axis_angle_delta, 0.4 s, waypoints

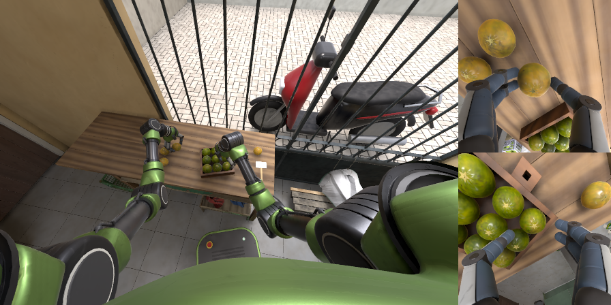R 515 -53 88, -10 -10 -99, -71 -69 14, 65, tips 0 -42 145, 12 40 146, -12 41 147. L 686 234 65, 0 0 -100, 63 -77 0, 47, tips 0 32 145, 12 -32 146, -12 -32 146. Base. Camera 103 -9 845, 53 -8 -85, -15 -99 0

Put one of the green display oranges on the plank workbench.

right position: 0.0 -0.2 0.0; rotation: 0.99 0.14 -0.02 0.1; gripper: 6.6; thumb: 0.0 0.0 0.0; index: 0.0 0.0 0.0; middle: 0.0 0.0 0.0
left position: 0.2 -0.2 0.0; rotation: -0.29 0.10 0.95 0.7; gripper: 3.2; thumb: 0.0 -0.8 -0.2; index: 0.0 0.8 -0.2; middle: 0.0 0.6 -0.1
base: 0.0 0.0 0.0
